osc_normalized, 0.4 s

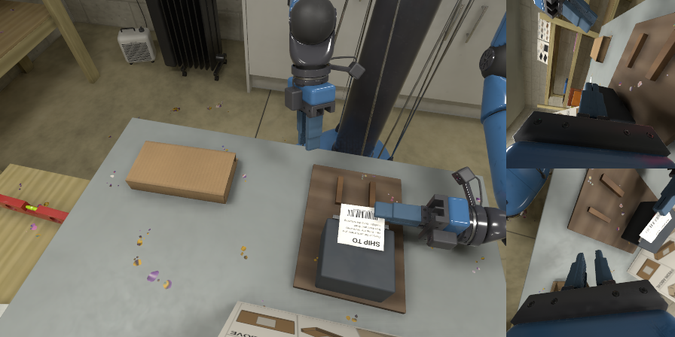R 438 -22 906, 29 23 -93, 52 78 36, 20. L 504 157 883, 30 -95 -11, -14 8 -99, 0. Base. Camera 839 113 1385, -48 -33 -81, -53 85 -3

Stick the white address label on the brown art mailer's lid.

[0.000, 0.000, 0.000, 0.000, 0.000, 0.000, 0.57, -0.004, 0.004, 0.077, 0.000, 0.000, 0.000, 0.99, 0.000, 0.000, 0.000]
